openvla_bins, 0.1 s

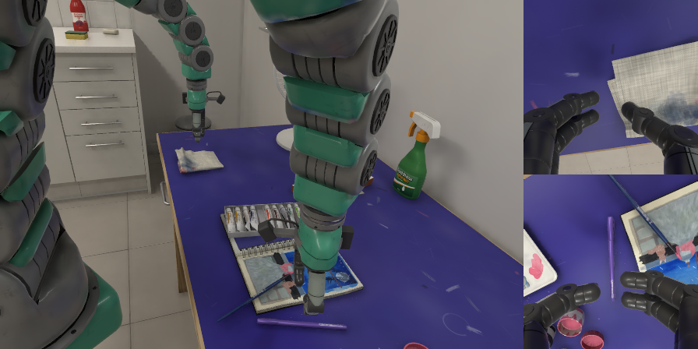R 70 185 528, -7 86 50, 2 -50 86, 19, tips 0 -19 129, 12 17 131, -12 18 131. L -200 -125 1071, -7 86 50, 10 50 -86, 24, tips 0 20 145, 12 -20 146, -12 -20 146. Camera 498, 7 -86 -50

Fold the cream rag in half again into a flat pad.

128 128 128 128 128 128 38 128 128 128 128 128 128 128 128 128 127 129 128 126 151 141 31 128 128 128 128 128 128 128 128 128
